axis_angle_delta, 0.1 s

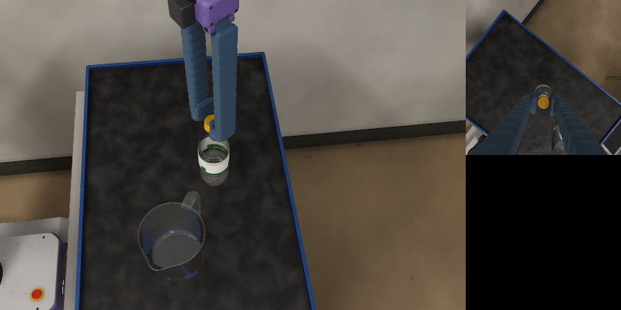R 853 -52 1189, 1 0 -100, 53 -85 1, 29. Camera 820 -535 1897, 8 49 -87, 99 -12 2

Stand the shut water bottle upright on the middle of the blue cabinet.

position: -1.1 0.1 0.0; rotation: 0.00 0.67 -0.74 0.8; gripper: 1.8
